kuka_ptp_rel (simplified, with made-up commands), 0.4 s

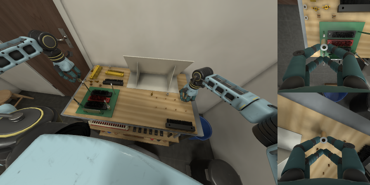R joints 75 24 -89 67 -101 80 7, 558 -130 61, 0 0 -100, -80 -60 0, 11, tips 18 -14 131, 19 14 131, -19 5 128, -19 -7 128. L joints 69 107 -70 106 96 -88 106, 330 536 205, 0 0 -100, 27 -96 0, 11, tips 19 15 131, 19 -13 131, -19 -7 128, -19 5 128. Torso joints 678. Base. Head 23 54. Camera 120 30 608, 53 23 -81, 39 -92 0

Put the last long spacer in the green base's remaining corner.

R: PTP_REL {A1 4.85, A2 13.87, A3 -0.01, A4 19.08, A5 3.27, A6 4.22, A7 2.97}
R: GRIP(0.0)
R: SET_thumb({thumb_x 0.0, thumb_y -1.0, thumb_z 0.5})
R: SET_index({index_x 0.0, index_y 2.1, index_z 1.1})
R: SET_middle({middle_x 0.0, middle_y 1.2, middle_z 1.2})
R: SET_ring({ring_x 0.0, ring_y -2.2, ring_z 1.0})
L: PTP_REL {A1 0.04, A2 0.15, A3 0.04, A4 0.27, A5 0.01, A6 -0.02, A7 0.13}
L: GRIP(0.0)
